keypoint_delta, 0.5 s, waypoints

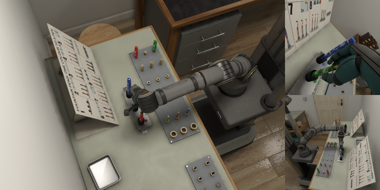R 6 1183 543, 0 100 0, -31 0 95, 23, tips 13 22 104, 18 57 106, 4 57 105. Base. Camera 2148, 3 90 43, 100 -3 0

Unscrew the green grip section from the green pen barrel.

R500500500497500509503500491t500505500i500494499m500496500 B500500500
